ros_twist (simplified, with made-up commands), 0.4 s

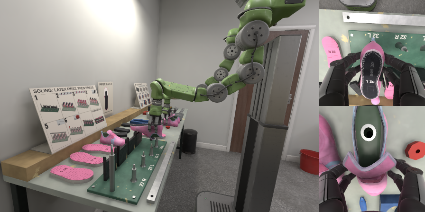R 551 -272 820, 0 0 -100, 2 100 0, 82, tips 18 -50 147, 18 48 147, -18 48 147, -18 -48 147. L 527 204 922, 6 -2 -100, -3 100 -2, 36, tips 19 26 146, 18 -26 146, -18 -31 146, -18 25 146. Base. Camera 305 1008 1219, 24 -95 -18, -97 -25 5

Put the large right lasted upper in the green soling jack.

right_twist: {linear: {x: 0.000, y: 0.000, z: 0.000}, angular: {x: 0.00, y: 0.00, z: 0.00}}
right_gripper: {position: 0.069}
right_thumb: {thumb_x: 0.000, thumb_y: 0.012, thumb_z: 0.000}
right_index: {index_x: 0.000, index_y: -0.014, index_z: 0.000}
right_middle: {middle_x: 0.000, middle_y: -0.004, middle_z: 0.000}
right_ring: {ring_x: 0.000, ring_y: 0.006, ring_z: 0.000}
left_twist: {linear: {x: 0.000, y: 0.000, z: -0.002}, angular: {x: 0.00, y: 0.00, z: 0.00}}
left_gripper: {position: 0.022}
left_thumb: {thumb_x: 0.000, thumb_y: 0.015, thumb_z: 0.005}
left_index: {index_x: 0.000, index_y: -0.024, index_z: 0.009}
left_middle: {middle_x: 0.000, middle_y: -0.019, middle_z: 0.006}
left_ring: {ring_x: 0.000, ring_y: 0.021, ring_z: 0.007}
cmd_vel: {linear: {x: 0.000, y: 0.000}, angular: {z: 0.000}}
